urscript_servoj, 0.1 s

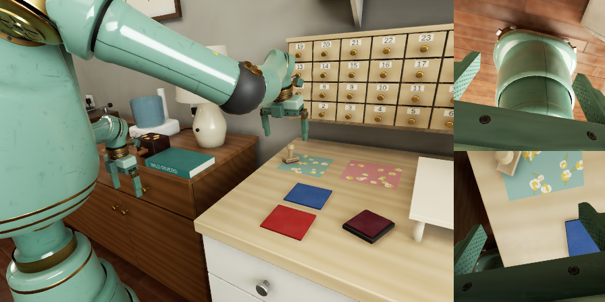R joints 53 34 -42 67 79 -101 47, 589 -339 935, 21 0 -98, 2 -100 1, 110. L joints 4 11 -41 105 50 -122 85, 285 88 787, 0 0 -100, 0 -100 0, 110. Torso joints 412. Camera -144 -673 1212, 73 57 -37, 58 -81 -9
servoj([0.9283, 0.5931, -0.7259, 1.1686, 1.3723, -1.7577, 0.8190]) # right
rq_move(0) # right
servoj([0.0756, 0.1873, -0.7147, 1.8376, 0.8811, -2.1295, 1.4789]) # left
rq_move(0) # left
set_torso([0.412])

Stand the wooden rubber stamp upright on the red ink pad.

servoj([0.9343, 0.6105, -0.7157, 1.2183, 1.3941, -1.7958, 0.8542]) # right
servoj([0.0714, 0.1826, -0.7057, 1.8743, 0.8906, -2.1699, 1.4965]) # left
set_torso([0.388])
